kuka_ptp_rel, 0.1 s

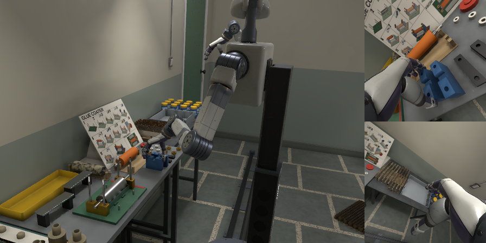R joints 1 70 52 131 87 -112 26, 340 -422 515, 0 0 -100, 100 0 0, 96, tips 15 -12 123, 21 106 124, 4 106 125, -13 107 122, -28 104 102. L joints 8 34 -49 113 -8 -79 57, 428 182 62, -2 17 -99, -100 -8 0, 82, tips 15 0 125, 21 -97 126, 4 -97 125, -12 -92 122, -28 -93 107. Torso joints 902. Base. Camera -241 1412 701, 37 -88 -30, -91 -40 4

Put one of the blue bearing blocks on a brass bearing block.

R: PTP_REL {A1 0.01, A2 -0.03, A3 0.05, A4 0.02, A5 0.01, A6 -0.05, A7 -0.01}
L: PTP_REL {A1 0.15, A2 0.16, A3 0.26, A4 0.99, A5 0.38, A6 -0.91, A7 -0.37}
L: GRIP(67.5)
